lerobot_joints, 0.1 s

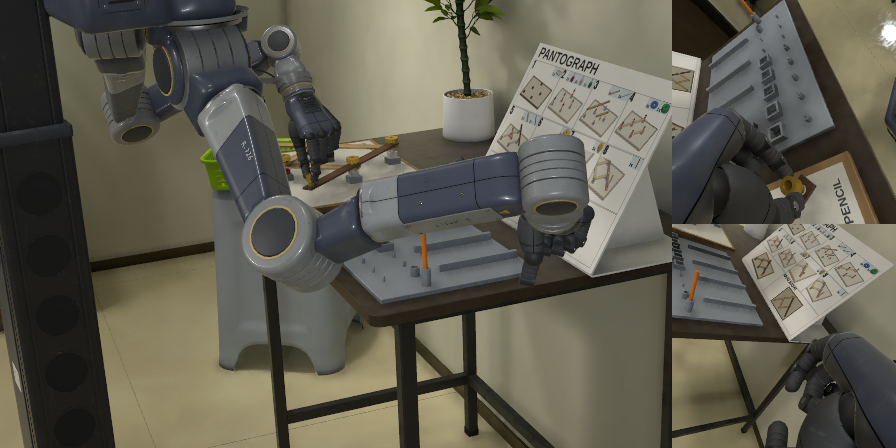R joints 87 60 -44 58 93 -109 -73, 359 -522 133, 6 30 -95, 70 67 26, 16, tips 18 25 107, 17 69 107, 6 43 74, -10 40 66, -22 39 60. L joints 68 50 -75 99 85 -91 -62, 401 201 68, 0 0 -100, -5 100 0, 4, tips 15 -34 124, 16 -60 125, 7 -45 63, -10 -43 56, -22 -42 51. Torso joints 500. Base. Camera -366 -1539 629, 40 86 -33, 90 -44 -6
{"right_j1.pos": 86.6, "right_j2.pos": 59.5, "right_j3.pos": -43.6, "right_j4.pos": 58.1, "right_j5.pos": 93.3, "right_j6.pos": -109.4, "right_j7.pos": -73.1, "right_grip.pos": 17, "right_thumb_x.pos": 17.6, "right_thumb_y.pos": 25.0, "right_thumb_z.pos": 106.7, "right_index_x.pos": 17.5, "right_index_y.pos": 68.5, "right_index_z.pos": 107.4, "right_middle_x.pos": 5.7, "right_middle_y.pos": 43.2, "right_middle_z.pos": 74.3, "right_ring_x.pos": -9.8, "right_ring_y.pos": 39.7, "right_ring_z.pos": 65.5, "right_little_x.pos": -21.6, "right_little_y.pos": 38.6, "right_little_z.pos": 60.0, "left_j1.pos": 67.5, "left_j2.pos": 50.2, "left_j3.pos": -75.0, "left_j4.pos": 99.2, "left_j5.pos": 84.6, "left_j6.pos": -91.0, "left_j7.pos": -61.7, "left_grip.pos": 4, "left_thumb_x.pos": 15.4, "left_thumb_y.pos": -33.6, "left_thumb_z.pos": 124.0, "left_index_x.pos": 15.5, "left_index_y.pos": -60.5, "left_index_z.pos": 124.9, "left_middle_x.pos": 6.7, "left_middle_y.pos": -44.9, "left_middle_z.pos": 62.7, "left_ring_x.pos": -10.1, "left_ring_y.pos": -43.1, "left_ring_z.pos": 55.6, "left_little_x.pos": -22.1, "left_little_y.pos": -42.0, "left_little_z.pos": 50.5, "t1.pos": 500.3, "forward.pos": 0.0, "left.pos": 0.0, "turn_left.pos": 0.0}

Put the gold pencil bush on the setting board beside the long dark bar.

{"right_j1.pos": 86.6, "right_j2.pos": 59.5, "right_j3.pos": -43.6, "right_j4.pos": 58.2, "right_j5.pos": 93.3, "right_j6.pos": -109.4, "right_j7.pos": -73.0, "right_grip.pos": 17, "right_thumb_x.pos": 17.6, "right_thumb_y.pos": 24.9, "right_thumb_z.pos": 106.7, "right_index_x.pos": 17.3, "right_index_y.pos": 68.3, "right_index_z.pos": 108.2, "right_middle_x.pos": 5.7, "right_middle_y.pos": 43.2, "right_middle_z.pos": 74.4, "right_ring_x.pos": -9.9, "right_ring_y.pos": 39.7, "right_ring_z.pos": 64.9, "right_little_x.pos": -21.2, "right_little_y.pos": 39.3, "right_little_z.pos": 59.6, "left_j1.pos": 67.7, "left_j2.pos": 50.0, "left_j3.pos": -75.2, "left_j4.pos": 99.4, "left_j5.pos": 84.4, "left_j6.pos": -91.0, "left_j7.pos": -61.7, "left_grip.pos": 0, "left_thumb_x.pos": 16.2, "left_thumb_y.pos": -44.0, "left_thumb_z.pos": 120.9, "left_index_x.pos": 16.9, "left_index_y.pos": -50.7, "left_index_z.pos": 121.8, "left_middle_x.pos": 6.6, "left_middle_y.pos": -45.0, "left_middle_z.pos": 62.7, "left_ring_x.pos": -10.2, "left_ring_y.pos": -43.3, "left_ring_z.pos": 55.5, "left_little_x.pos": -21.4, "left_little_y.pos": -41.1, "left_little_z.pos": 50.9, "t1.pos": 500.2, "forward.pos": -0.1, "left.pos": 0.1, "turn_left.pos": 0.0}
